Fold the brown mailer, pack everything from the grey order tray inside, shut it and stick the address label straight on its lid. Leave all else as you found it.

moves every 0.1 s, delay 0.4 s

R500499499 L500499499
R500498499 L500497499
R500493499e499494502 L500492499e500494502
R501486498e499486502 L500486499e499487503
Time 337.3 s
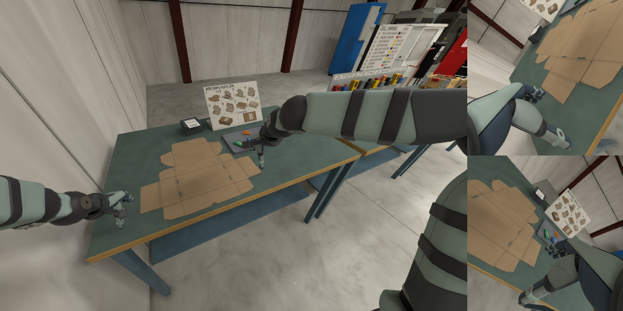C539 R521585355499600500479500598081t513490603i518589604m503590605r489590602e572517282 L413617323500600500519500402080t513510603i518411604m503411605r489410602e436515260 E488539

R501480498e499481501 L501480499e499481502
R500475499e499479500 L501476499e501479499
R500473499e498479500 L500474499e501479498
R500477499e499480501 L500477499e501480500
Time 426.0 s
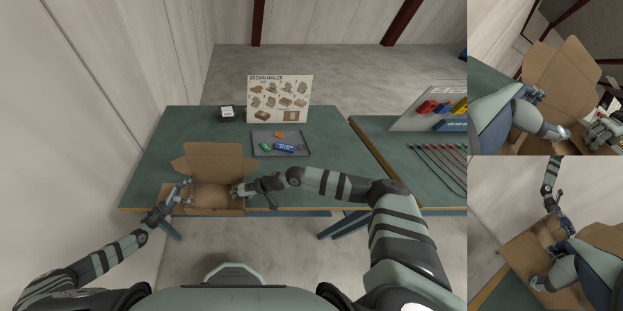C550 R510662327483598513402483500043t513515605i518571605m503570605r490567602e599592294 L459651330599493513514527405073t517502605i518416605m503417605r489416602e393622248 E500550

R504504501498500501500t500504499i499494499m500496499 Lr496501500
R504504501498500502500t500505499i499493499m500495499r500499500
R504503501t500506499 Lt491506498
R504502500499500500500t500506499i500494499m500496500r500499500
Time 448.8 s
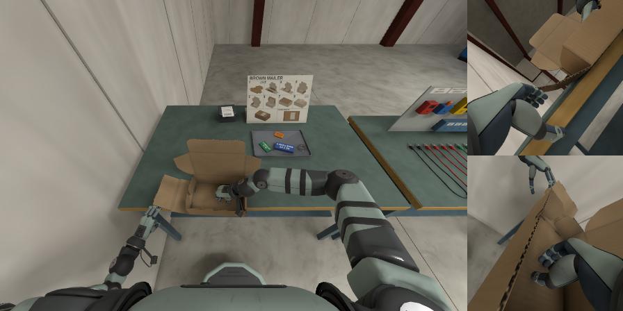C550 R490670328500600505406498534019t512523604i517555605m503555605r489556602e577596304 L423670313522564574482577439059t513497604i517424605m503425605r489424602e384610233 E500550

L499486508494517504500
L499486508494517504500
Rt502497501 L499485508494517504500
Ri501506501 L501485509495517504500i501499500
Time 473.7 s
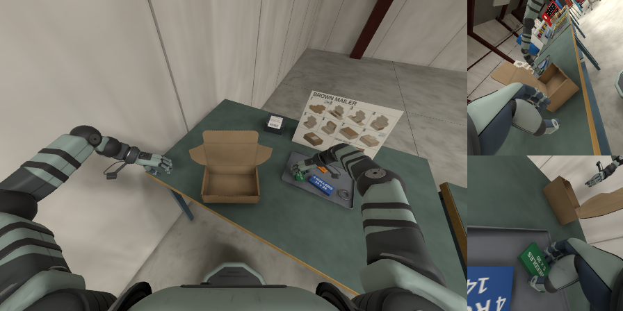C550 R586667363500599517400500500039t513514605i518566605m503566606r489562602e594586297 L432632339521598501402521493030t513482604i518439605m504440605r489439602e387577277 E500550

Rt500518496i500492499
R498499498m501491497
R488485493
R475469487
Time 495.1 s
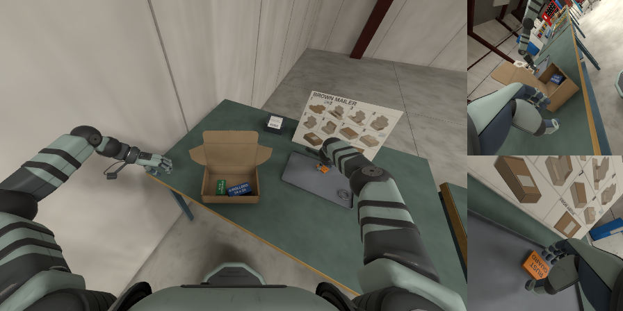C550 R620669372500600500586500551053t513507605i518572605m504573605r490572602e589588299 L432632339521598501402521493030t513482604i518439605m504440605r489439602e387577277 E500550

Rt500507500i500494500m500494500r500495500
Rt500510500i500490500m500491500r500491500
Rt500510500i500490500m500489500r500489500
Rt500504499i500497499m500498499r500493500
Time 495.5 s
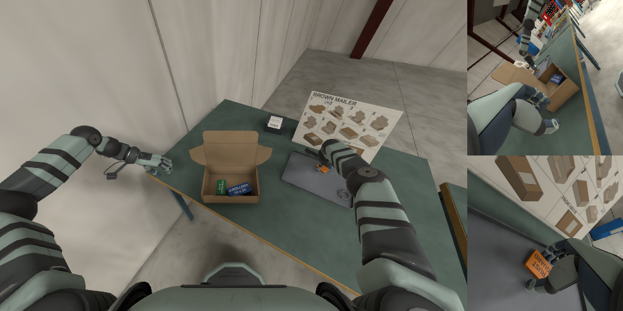C550 R620670373500600500586500551051t513508605i518571605m504571605r490572602e588589300 L432632339521598502402521493030t513482604i518439605m504440605r489439602e387577277 E500550

Rt501510498i500496499m500499499
Rt501518496i500494499m500499499r500499500
Ri500493499m500497499
R500498498t500518496i499490498m500495499
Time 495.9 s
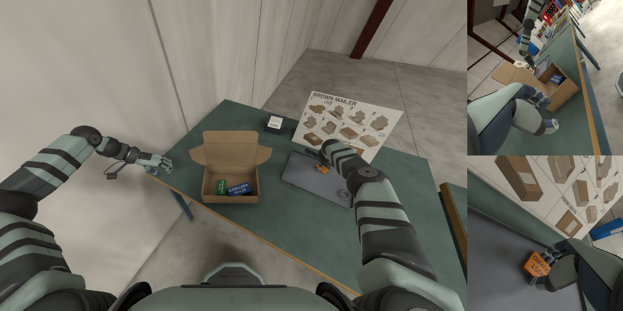C550 R620670373500600500586500551037t513513605i518563606m504563606r490562602e589589300 L432632339521598502402521493030t513482604i518439605m504440605r489439602e387577277 E500550

R500493498i499489498m500494499r500497499
R500487497
R500480498
R500476498t499517496
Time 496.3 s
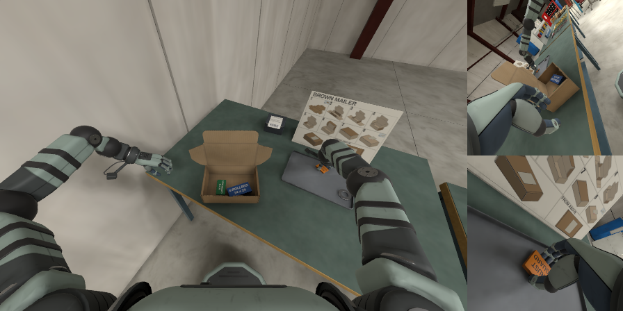C550 R620670373500600500586500551035t514516604i518564605m503564605r489563602e589589300 L432632339521598501402521493030t513482604i518439605m504440605r489439602e387577277 E500550

R500483498
hold
hold
hold
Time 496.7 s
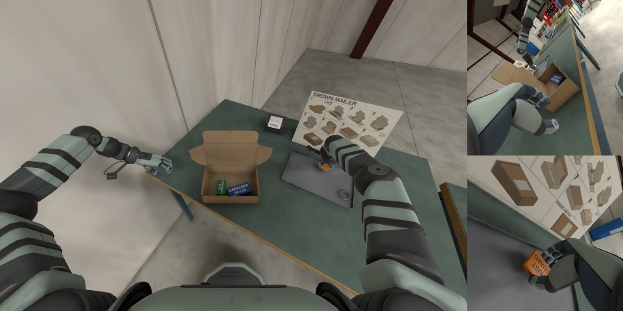C550 R620663373500600500586500551035t513516604i517564605m503564605r489562602e591585299 L432632339521598501402521493030t513482604i518439605m504440605r489439602e387577277 E500550

R483489492500495501500
R467478486500490501500
R460474483500488500500
R456478482500487500500
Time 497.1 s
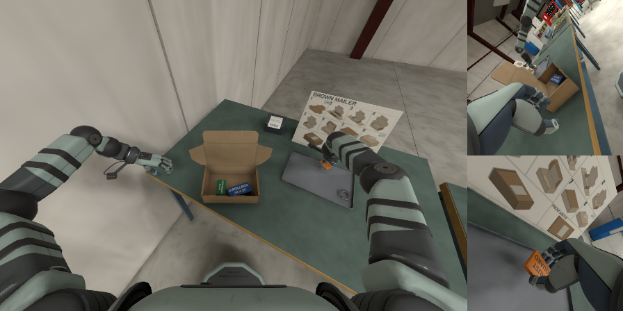C550 R620661373500600500586500551035t512516604i517564605m503564606r489561601e593582298 L432632339521598501402521493030t513482604i518439605m504440605r489439602e387577277 E500550

R453486482500486500500
R451493482500486500500
R450496482500485501500
R450495481499485501500e497498502
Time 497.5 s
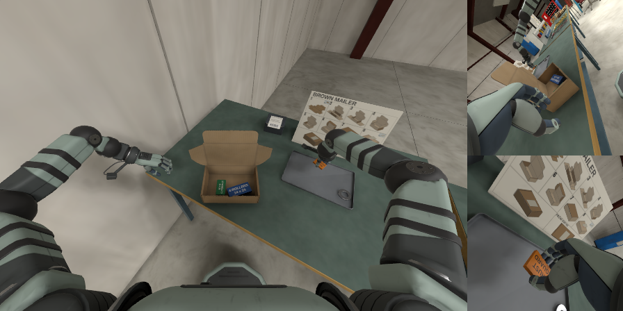C550 R606652367500600500577500563035t512516604i517564605m503564606r489561601e600575294 L432632339521598502402521493030t513482604i518439605m504440605r489439602e387577277 E500550

R451495481499485500500e493499506
R451496481500485500500e490499509
R451495481500485501500e489498509
R451495481500485501500
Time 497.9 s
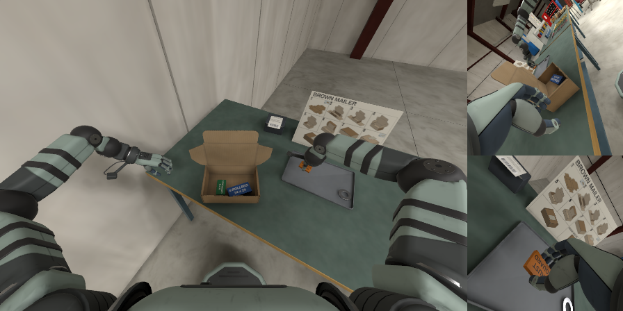C550 R584649360500600500561500579035t512516604i517564605m503564606r489561601e603570291 L432632340521598501402521493030t513482604i518439605m504440605r489439602e387577277 E500550

R451495482500485500500
R451496482499486500500e474488515
R450497488499486500500
R448499495500485500500
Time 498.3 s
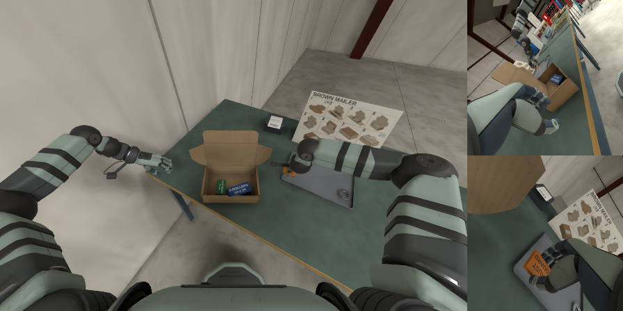C550 R562647352500600500542500591035t512516604i517564605m503564606r489561601e600569294 L432632340521598502402521493030t513482604i518439605m504440605r489439602e387577277 E500550

R448500498500485501500
R448500499500485501500
R449500499500485500500e469506511
R449500498500485500500
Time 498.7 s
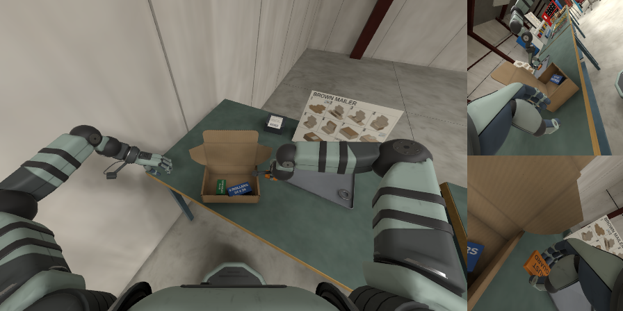C550 R540645346500600500521500598035t512516604i517564605m503564606r489561601e589565301 L432632340521598501402521493030t513482604i518439605m504440605r489439602e387577277 E500550

R449500498500485501500
R448499499500485501500
R448500499500485500500
R449501498501485500500e465506503
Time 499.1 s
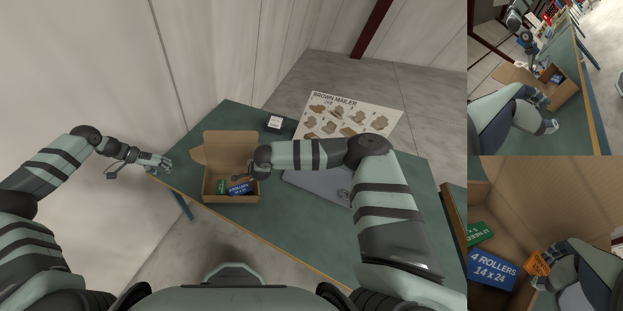C550 R517646346500600500498500600035t512516604i517564605m503564606r489561601e575566306 L432632340521598501402521493030t513482604i518439605m504440605r489439602e388577277 E500550

R463512498501489501500e476515502
R482526498500494501500e486521502
R495535499e491523501
R500538499e494526500
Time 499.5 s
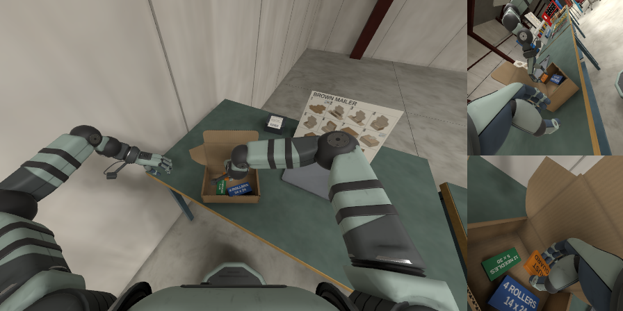C550 R493646345501600500474500597035t512516604i517564605m503564606r489561601e560566309 L432632340521598502402521493030t513482604i518439605m504440605r489439602e388577277 E500550

R502531499
R502520499t501514497i500491498m500494498r500500501
R501509499t500506499i500496499m500498499r500500501
R500503498t500499500i500501500m500501500r500501500
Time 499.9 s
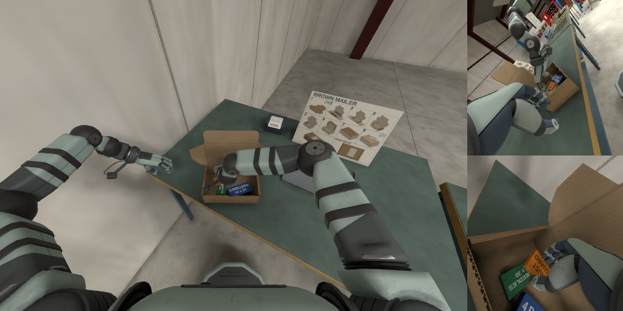C550 R485659345500600500467500594035t512516604i517564605m503564606r489561601e552574309 L432632340521598502402521493030t513482604i518439605m504440605r489439602e388577277 E500550

hold
Ri500501500m500501500r500502500
Rt500499500i500501500m500501500r500502500
Rt500498500i500502500m500502500r500504500
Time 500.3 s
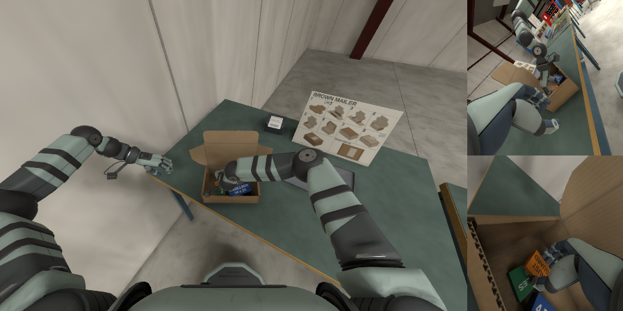C550 R486666346500600500467500594036t512515604i517564605m503564605r489561602e551581309 L432632340521598502402521493030t513482604i518439605m504440605r489439602e388577277 E500550

Rt500493500i500506500m500506500r500510501
Ri500506500r500512501
Rt501495500i500504500r500508501
Rr500502500
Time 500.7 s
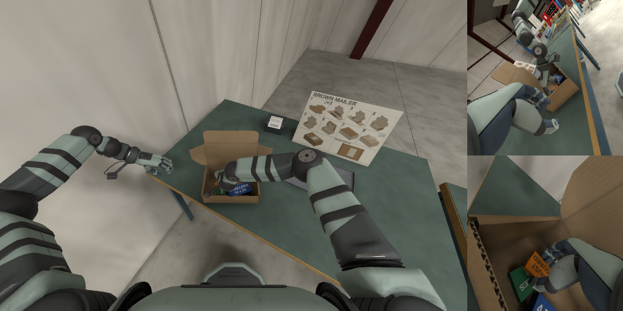C550 R485667346500600500467500594039t512514604i517566605m503566606r489562601e551581309 L432632340521598501402521493030t513482604i518439605m504440605r489439602e388577277 E500550

hold
hold
hold
hold
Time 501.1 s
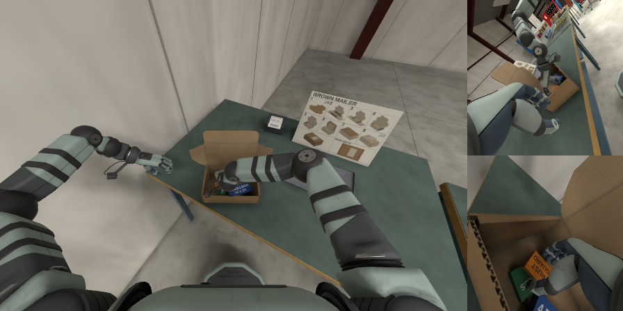C550 R485667345500600500467500594051t512508604i517571605m503572606r489573602e551581309 L432632340521598501402521493030t513482604i518439605m504440605r489439602e388577277 E500550

hold
R502499499
hold
R502499499
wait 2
R501485499
R501470499
R501457499
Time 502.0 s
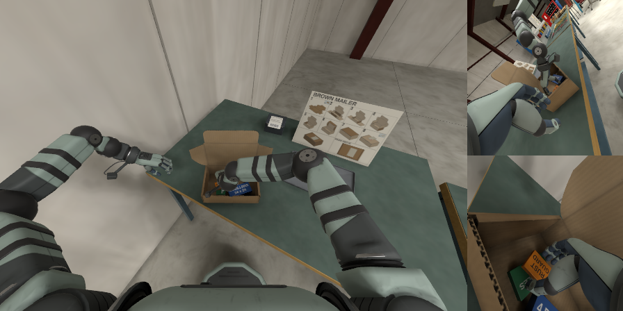C550 R486667345500600500467500594051t513507604i517571605m503572606r489572602e551581309 L432632340521598502402521493030t513482604i518439605m504440605r489439602e388577277 E500550

R504453499e508472499
R523467497e525482499
R543485496500499500500
R554496495500498500500
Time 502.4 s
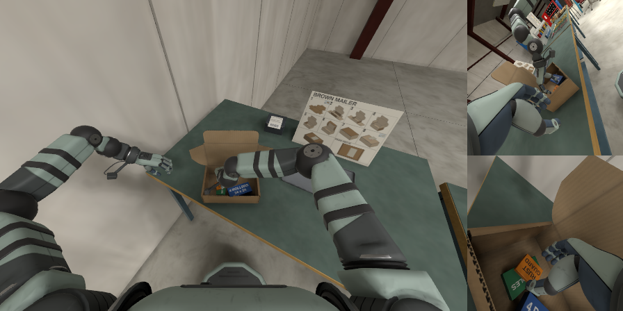C550 R486658345500600500467500594051t513507604i517571605m503572606r489572602e552577309 L432632339521598501402521493030t513482604i518439605m504440605r489439602e388577277 E500550

R556499495499498500500
R556500494499498500500e554500484
R555500494500498500500
R554500494
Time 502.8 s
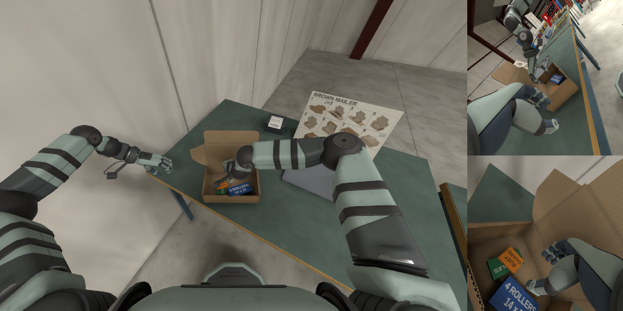C550 R501646344500600501465499594051t513507604i517571605m503572606r489572602e570566308 L432632340521598501402521493030t513482604i518439605m504440605r489439602e388577277 E500550

R555499495500499500500
R556500494499498500500e546504467
R556501494499498500500e543508464
R556504496500496500500
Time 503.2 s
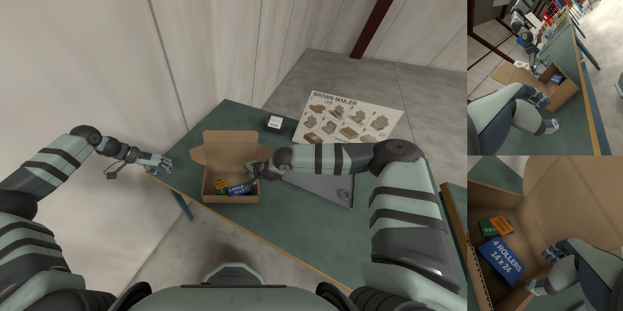C550 R522646343500600500463500593051t513507604i517571605m503572606r489572602e587566301 L432632339521598501402521493030t513482604i518439605m504440605r489439602e387577277 E500550

R555507497500494500500
R555508497500493500500
R554508497500493500500
R554508497500493500500
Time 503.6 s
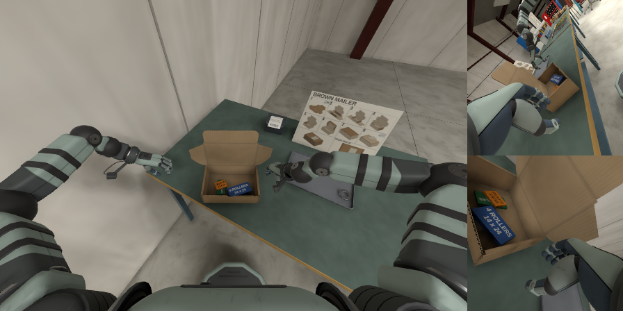C550 R546647341500600500460500592051t513507604i517571605m503572606r489572602e608567287 L432632340521598502402521493030t513482604i518439605m504440605r489439602e387577277 E500550

R554509497500493500500
R555509497499493500500
R554508497499493500500
R555508497500493500500e503507492
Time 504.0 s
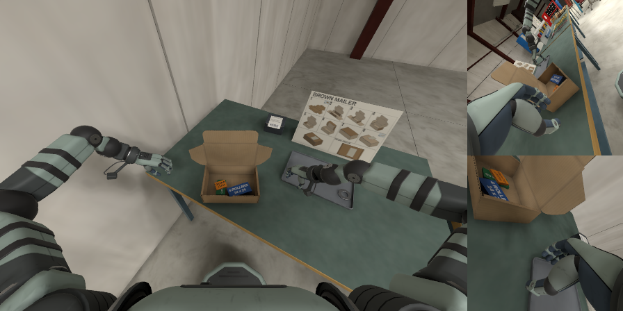C550 R570650340500600500451499587051t513507604i517571605m503572606r489572602e620570270 L432632340521598501402521493030t513482604i518439605m504440605r489439602e387577278 E500550

R554509497500493500500
R553508497500493500500
R554507498500493499500
R554508497500494499500
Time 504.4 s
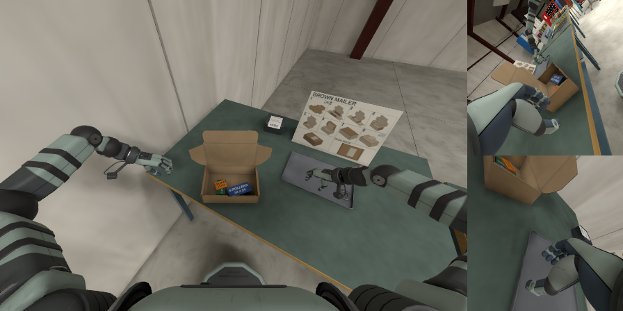C550 R595654340500600500442500581051t513507604i517571605m503572606r489572602e624572261 L432632340521598502402521493030t513482604i518439605m504440605r489439602e387577278 E500550

R550508498500494500500
R531504498500496500500
hold
hold
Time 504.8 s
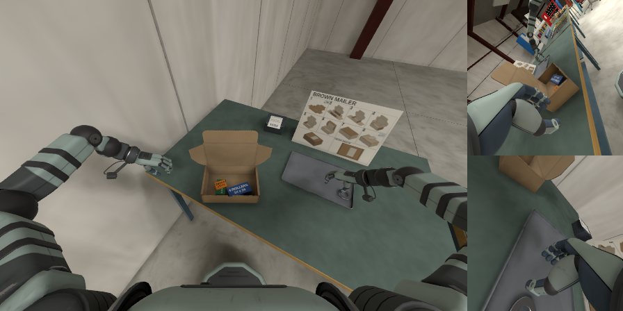C550 R619658339500600500433500575051t513507604i517571605m503572606r489572602e624574262 L432632340520598502402521493030t513482604i518439605m504440605r489439602e387577278 E500550

hold
R500499499
hold
Rt500499500i500501500m500499500
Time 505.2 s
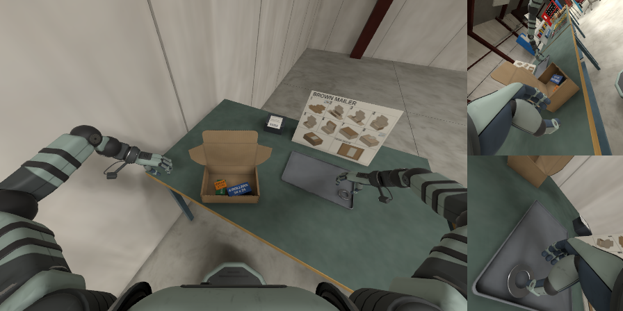C550 R630660338499600500430500571051t513507604i517571605m503572606r489572602e621576268 L432632340520598501402520493030t513482604i518439605m504440605r489439602e387577277 E500550

R499499499t500496501i499506501m500490497r500494499
Rt500489500i498512500m501475484r500480492
Rt500485499i496515499m501469469r502465474
Rt500486498i496512498m502476466r502468462
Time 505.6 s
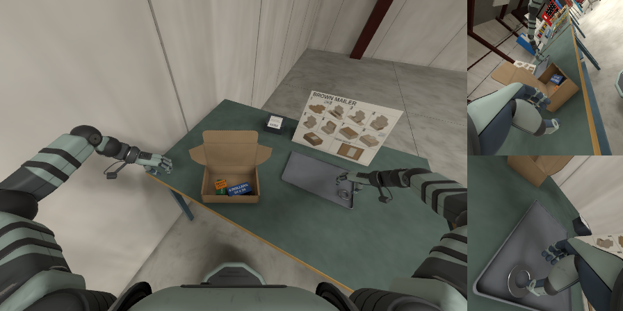C550 R630660338500600500430500571051t513507604i517571605m503572606r489572602e621576268 L432632340520598501402521493030t513482604i518439605m504440605r489439602e387577277 E500550

Rm501488475r502482463
hold
Rm500498494
Rm500500495r500500497
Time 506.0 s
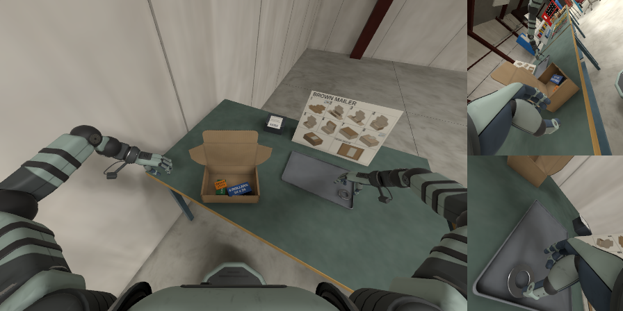C550 R630660338500600500430500571056t513496604i515585605m504543584r490544587e621576268 L432632340520598502402521493030t513482604i518439605m504440605r489439602e387577278 E500550

Rt500508501i500497501
Rt500511497i500494501
Rt500515492i500490499
Rt500513488i500489494
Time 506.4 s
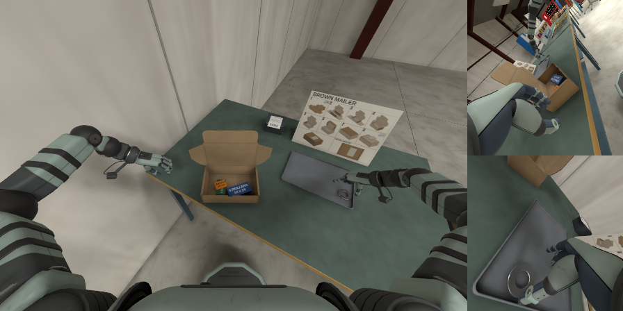C550 R630660338500600500430500571061t513489603i513589604m505536565r491534557e621576268 L432632340520598501402520493030t513482604i518439605m504440605r489439602e387577277 E500550

Rt500511489i500490489
Rt500510493i500491488
Rt501510497i501491492
Rt501507499i501490496
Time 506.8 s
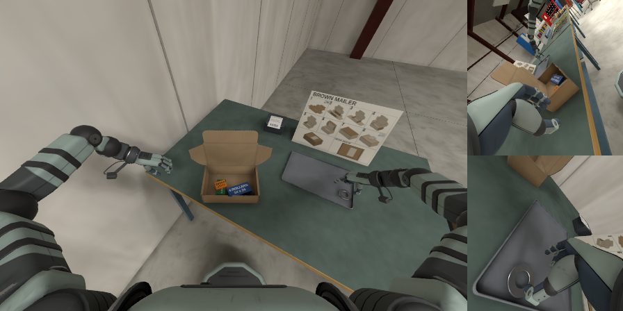C550 R630660338500600500430500571043t513503599i513580604m505537562r491534556e621576268 L432632340520598501402521493030t513482604i518439605m504440605r489439602e387577277 E500550

Ri501490499
Ri500495500
Ri500495500
hold
